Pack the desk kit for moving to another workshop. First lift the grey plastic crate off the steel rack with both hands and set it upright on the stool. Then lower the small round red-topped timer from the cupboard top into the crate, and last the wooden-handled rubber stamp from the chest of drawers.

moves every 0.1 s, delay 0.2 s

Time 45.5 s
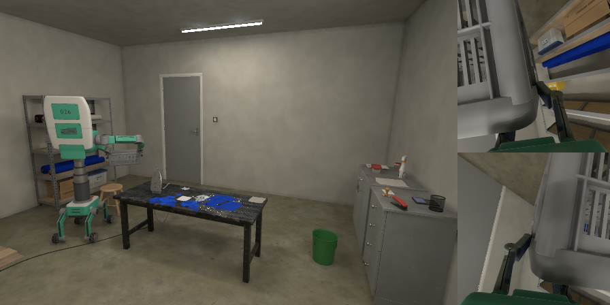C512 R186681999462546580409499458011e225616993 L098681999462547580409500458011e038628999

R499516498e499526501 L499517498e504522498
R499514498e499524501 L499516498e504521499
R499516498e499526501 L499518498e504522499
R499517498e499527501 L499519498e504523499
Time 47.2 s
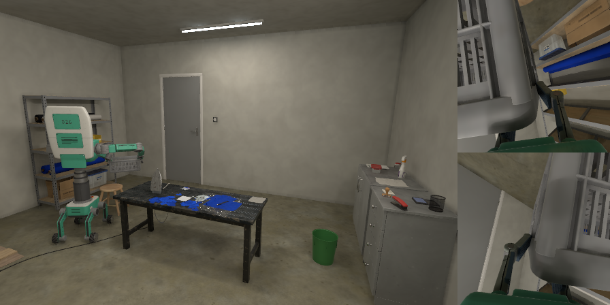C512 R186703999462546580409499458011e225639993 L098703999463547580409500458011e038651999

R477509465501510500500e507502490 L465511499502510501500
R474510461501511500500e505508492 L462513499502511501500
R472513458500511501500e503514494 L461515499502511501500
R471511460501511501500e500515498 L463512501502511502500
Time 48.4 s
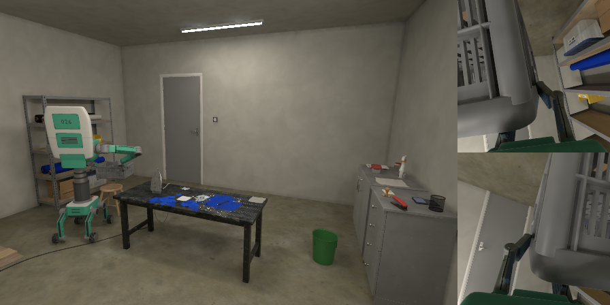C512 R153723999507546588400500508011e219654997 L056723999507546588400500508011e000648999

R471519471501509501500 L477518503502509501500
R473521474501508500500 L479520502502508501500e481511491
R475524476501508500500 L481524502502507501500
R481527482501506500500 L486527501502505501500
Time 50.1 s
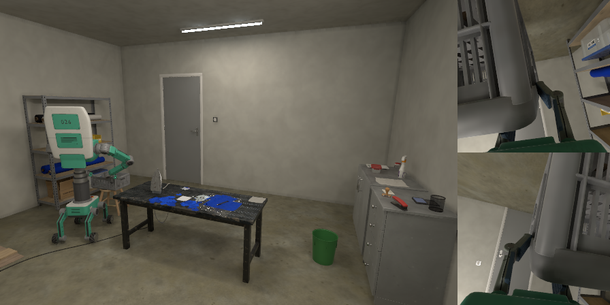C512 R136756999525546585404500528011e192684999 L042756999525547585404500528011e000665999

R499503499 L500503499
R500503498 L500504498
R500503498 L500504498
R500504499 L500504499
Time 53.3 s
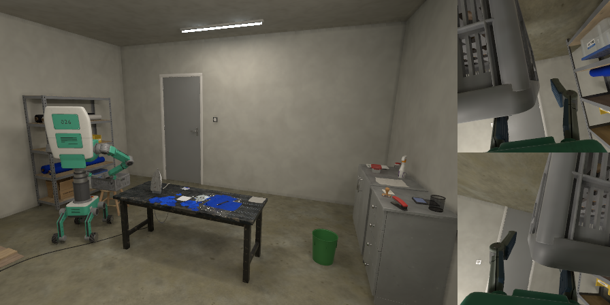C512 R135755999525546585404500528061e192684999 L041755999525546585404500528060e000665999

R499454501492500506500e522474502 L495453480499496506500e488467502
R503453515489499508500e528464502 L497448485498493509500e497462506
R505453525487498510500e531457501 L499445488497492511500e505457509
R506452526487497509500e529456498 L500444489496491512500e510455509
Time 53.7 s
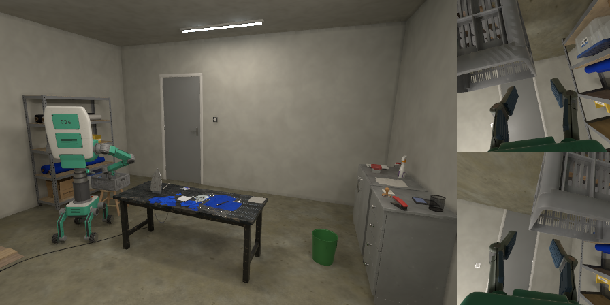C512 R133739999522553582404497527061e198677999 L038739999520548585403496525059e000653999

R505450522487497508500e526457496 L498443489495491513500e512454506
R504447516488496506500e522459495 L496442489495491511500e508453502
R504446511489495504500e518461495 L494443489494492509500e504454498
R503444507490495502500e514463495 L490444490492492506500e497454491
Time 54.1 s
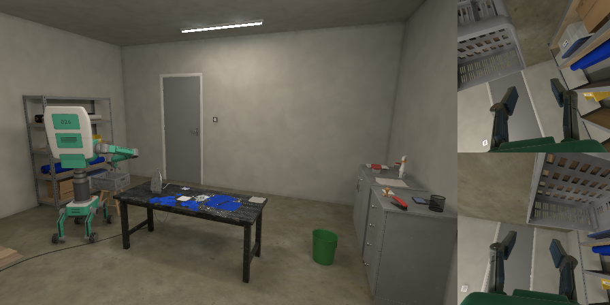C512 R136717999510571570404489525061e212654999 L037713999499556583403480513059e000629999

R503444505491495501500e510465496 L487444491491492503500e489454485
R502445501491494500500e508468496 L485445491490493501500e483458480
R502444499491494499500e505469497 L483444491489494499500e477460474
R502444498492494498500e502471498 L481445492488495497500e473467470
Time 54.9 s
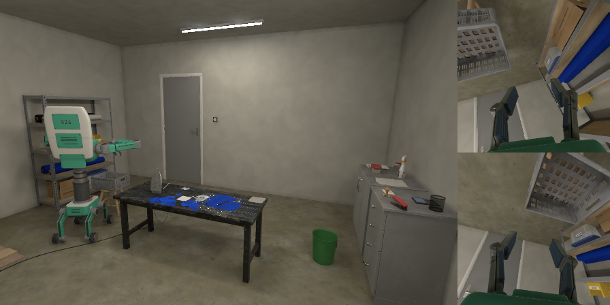C512 R138674999500586551401493511061e219630999 L027671999485576564402478503059e000600996

R501444495493493497500 L476447493486495491500
R501447496493494498500 L477449493487495491500
R502452496493495498500 L479454493488496492500
R501462497495496498500 L483462495490497494500
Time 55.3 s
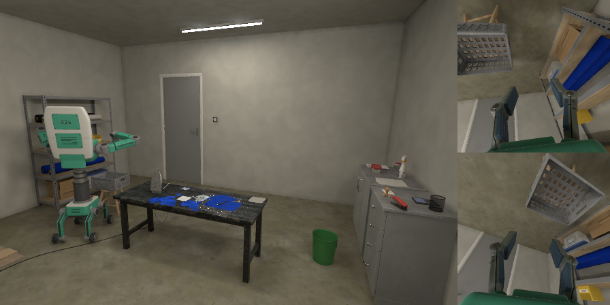C512 R139650999498591541400497502061e217619999 L017649999492588547400491500059e000594982

R501473498496497498500 L488472496493498496500
R501484498498498499500 L494485497496498498500
L498493499
L500498499
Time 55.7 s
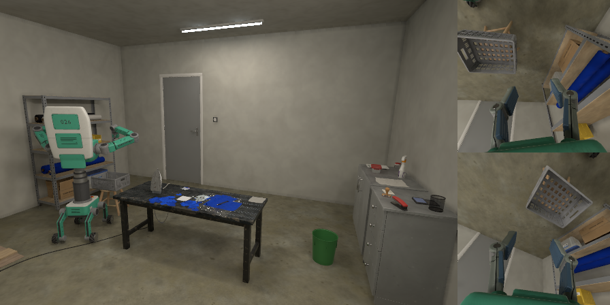C512 R139634999498594534400500496061e214611999 L009634999499594534400500496059e000592975

hold
hold
hold
hold
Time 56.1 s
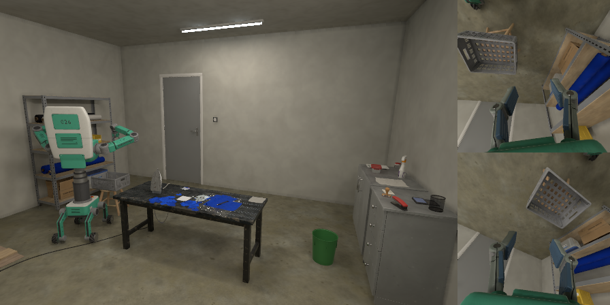C512 R139633999498594533400500495061e214610999 L009633999499595532400500495060e000592975

R501501500 L500499501
L500500501
hold
R500499499
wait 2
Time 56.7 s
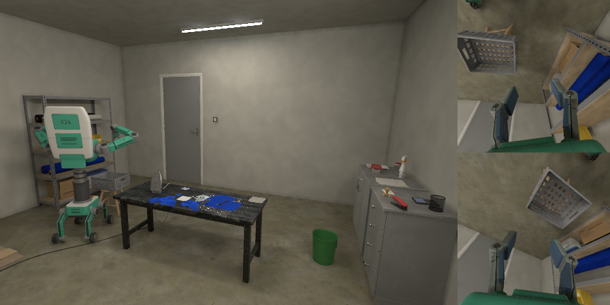C512 R140634999498594533400500495061e214610999 L009633999499595532400500495060e000592975

B500496497
B500487491
B500476483
B499464475
B499454468
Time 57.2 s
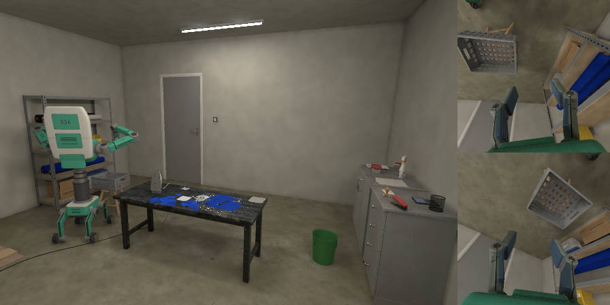C512 R141633999499594533400501496061e217610999 L011633999500595532400501496059e000592977

B499446463
B498441458
B497436453
L499498498 B497434451
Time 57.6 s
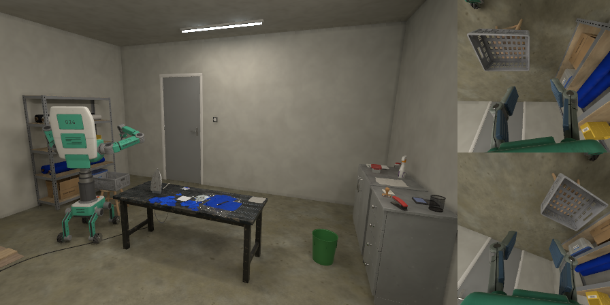C512 R171634999502594533400500505061e242611986 L041633999502595532400500505059e000591990

B497432450
B497432451
B498434452
B498438455
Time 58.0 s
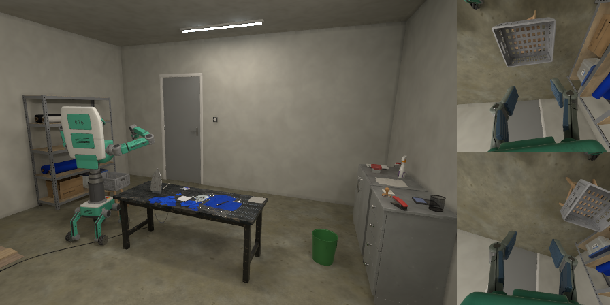C512 R215634999506594533402500519061e275611964 L087633999506595532402500519059e006591999

B498444460
B499452466
B499462472
B499472479
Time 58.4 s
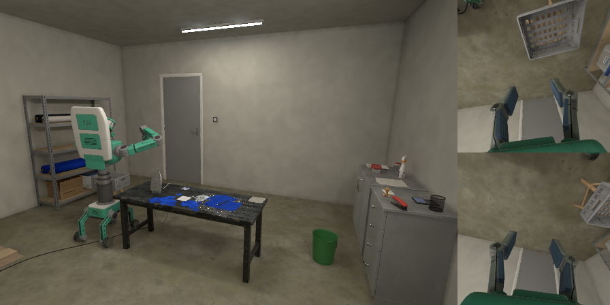C512 R254634999510594532405500532061e304610938 L130633999510595531405500532059e043592999

B500483487
B501493494
B504499499
B510500500
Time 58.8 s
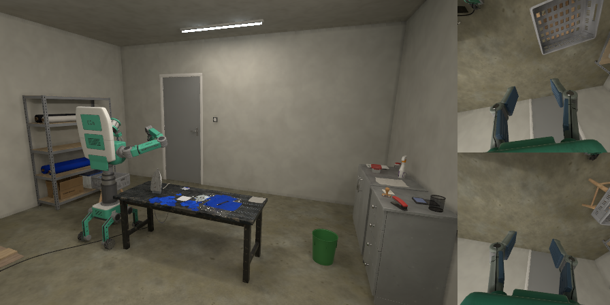C512 R272634999512594531407500538061e317610925 L151633999512595530407500538059e061592999

B518500500
B526499500
B533499500
B539499500
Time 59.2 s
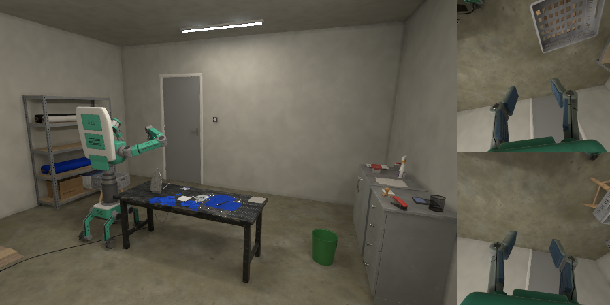C512 R272633999513594531407500538061e319610928 L151633999513595530408501538059e062592999

B546500500
B551501500
B556501500
B561500500
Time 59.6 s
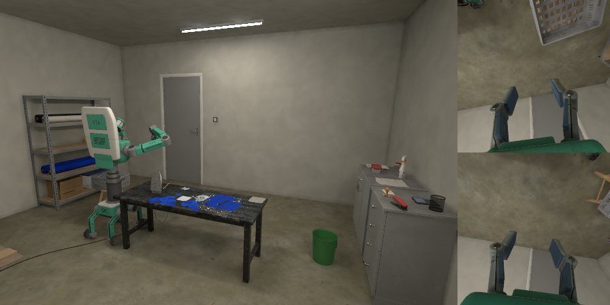C512 R281634999513594531408500538061e327611947 L160633999513595530408500538059e072592999

B565500500
B568500500
B571500500
B573500499
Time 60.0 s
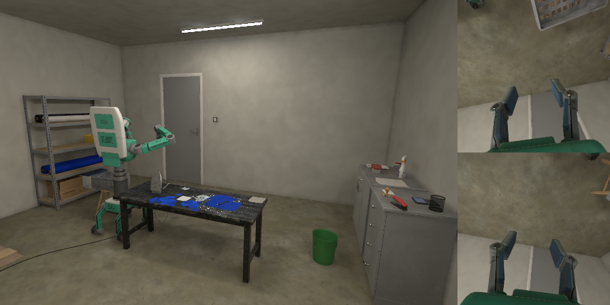C512 R290634999513594531408500538061e337611972 L169633999513595530408500538059e082592999

B574500499
B575500500
B575500500
B574500500
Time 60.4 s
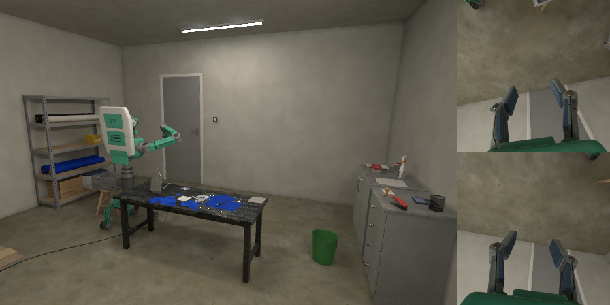C512 R300634999513594531408500538061e346610994 L180633999513595530408500538059e091592999

B571500500
B569500499
B566500499
B563499500
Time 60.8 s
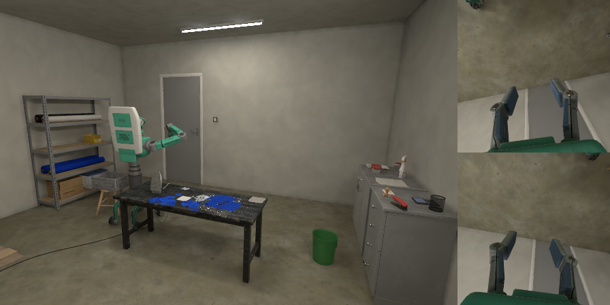C512 R312634999513594531408500538061e358610999 L191633999513595530408500538060e102592999

B557499500
B551500500
B546500500
B540500500
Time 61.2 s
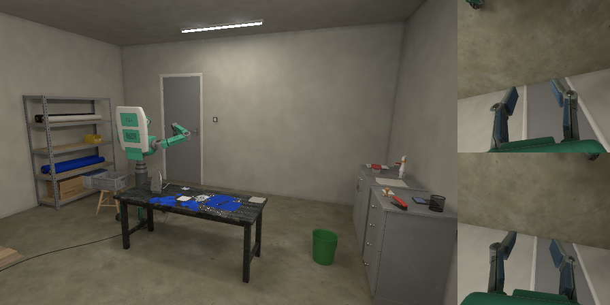C512 R323634999513594530408500538061e368610999 L202633999513595530408500538060e113592999

B534500500
B527500499
B520500499
B512500500
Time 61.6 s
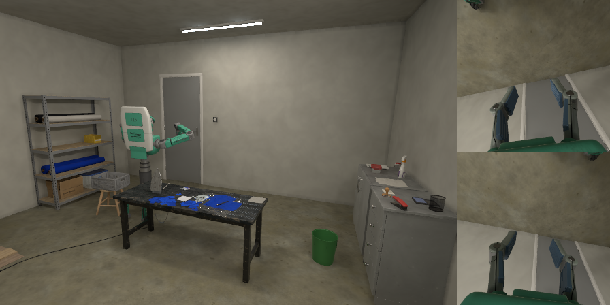C512 R329634999513594530408500538061e375610999 L209633999513595530408500538060e119592999

B505500500
B504499497
B508499491
B515498484
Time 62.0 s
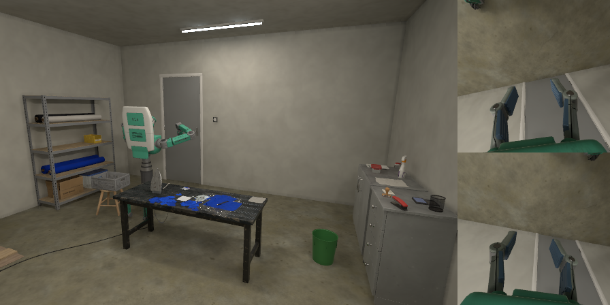C512 R332634999513594531408500538061e377610999 L211633999513595530408500539060e122592999

B521496477
B528494471
B534493464
B539492458
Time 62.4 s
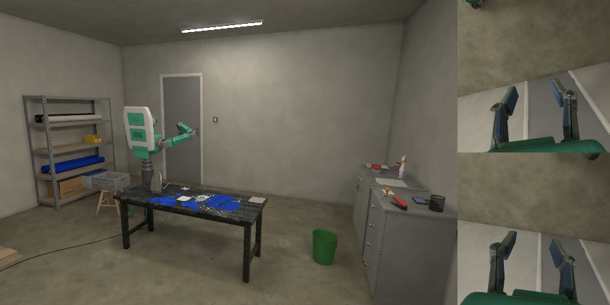C512 R338633999514594530409500542061e380611999 L219633999514595529409501543059e129592999

B544491452
B549490447
B554489442
B559487437
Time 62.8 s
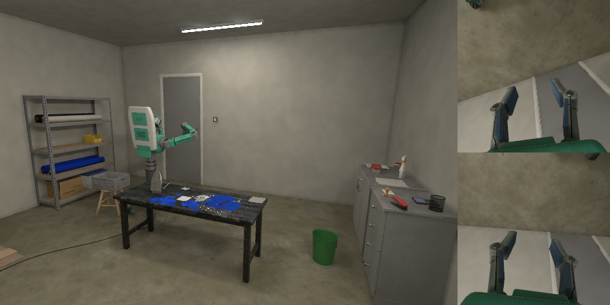C512 R357634999518594528415500553061e389611999 L246633999518595527415500553059e153592999

B562486432
B565485429
B568484427
B571483424
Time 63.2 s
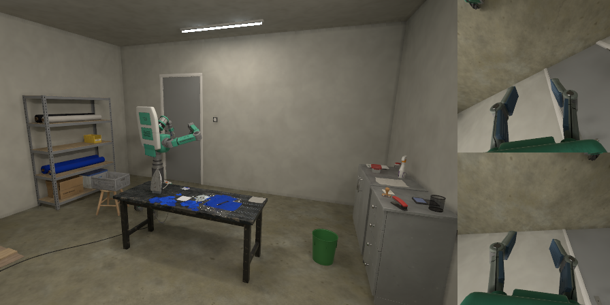C512 R388634999523594524428500569061e405611999 L295633999523595523428500570059e206592999

B572483421
B572483421
B574482420
B574482420
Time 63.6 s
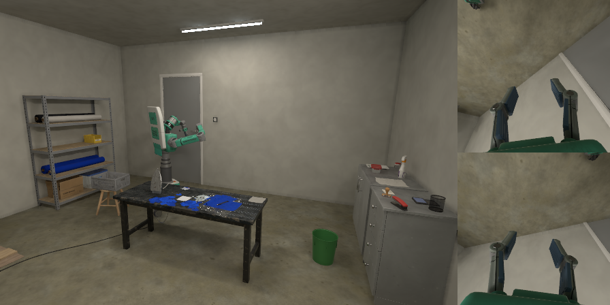C512 R417634999527594519443500582061e414611999 L343633999527595518443500582059e250592999

B573483420
B571483422
B571483423
B568484426
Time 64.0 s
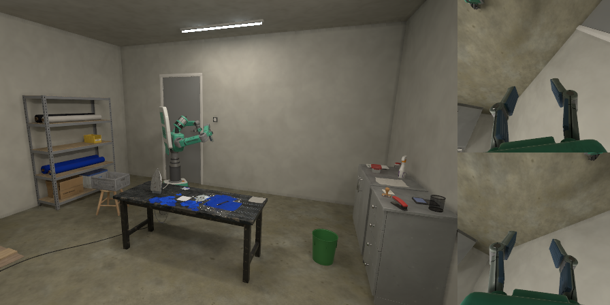C512 R447634999531594512464500593061e423611999 L400633999530595511464500593059e314591999

B566485429
B562486433
B559487436
B555488440
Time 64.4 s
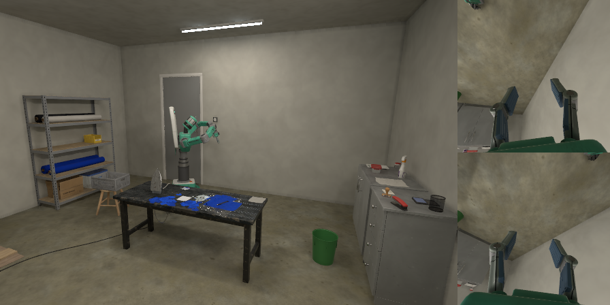C512 R470634999533594505485500599061e427611999 L451633999532595505485500599060e375592999

B550489446
B545490451
B540492456
B534494463
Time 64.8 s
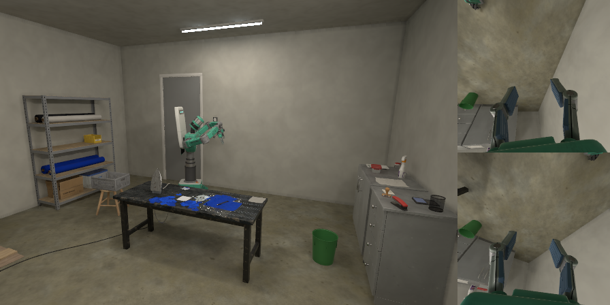C512 R484634999533594499503500600061e428611984 L488633999532595499503500600060e424592999

B529495469
B522496476
B517497482
B510498489
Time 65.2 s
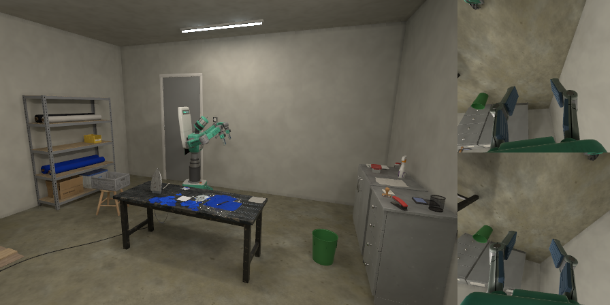C512 R490634999533594495514500599061e427610975 L509633999532595495514500599059e453592999

B504499495
B504499499
B510499499
B518499497
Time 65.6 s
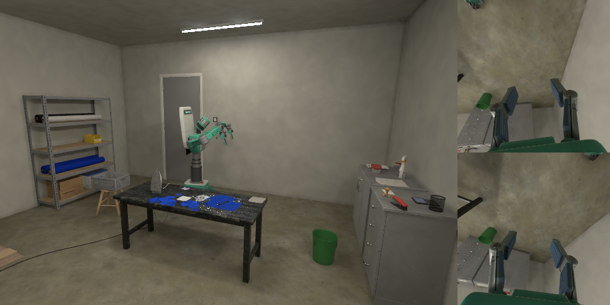C512 R492634999533594494518500598061e426610972 L515633999532595494518500598059e463592999

B525499495
B532499494
B539498492
B545497491
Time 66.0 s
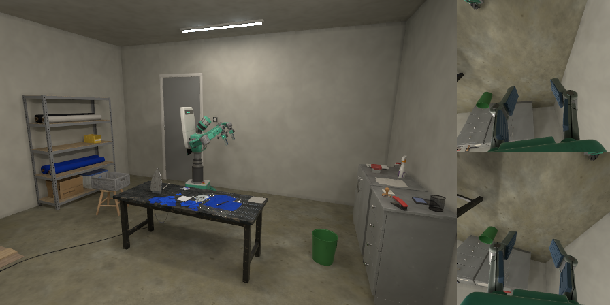C512 R497634999533594494519500598061e432611970 L522633999532595494519500598059e471592999

B551497490
B556497489
B561496488
B564496487
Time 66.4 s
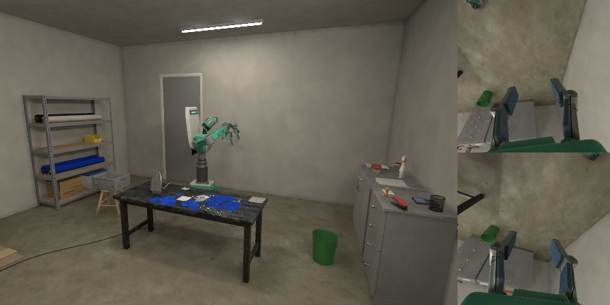C512 R513634999533594493521500598061e446611964 L541633999532595493521500598059e492592999

B568496486
B571496486
B573495485
B574495485
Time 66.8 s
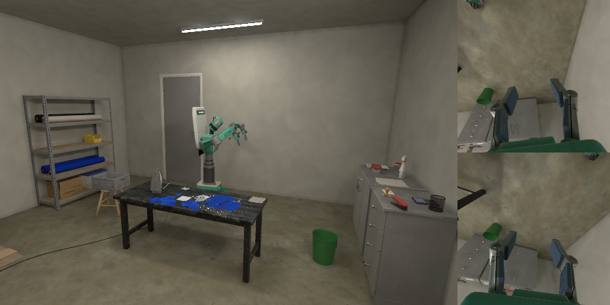C512 R535634999532594492525500597061e466611956 L568633999531595492525500597059e522592999

B574496485
B575496485
B573495485
B573495486
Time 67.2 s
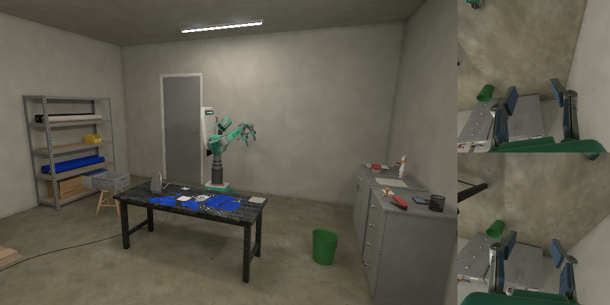C512 R561634998532594490529500596061e489610945 L599633999531595490529500596059e557592999

B569496486
B566496487
B562496487
B558497488
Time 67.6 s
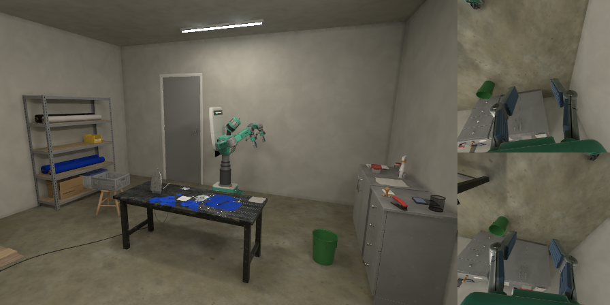C512 R586634983531594489533500594061e511610933 L629633999530595489533500594059e590592999

B553497489
B548497491
B542498492
B535498493
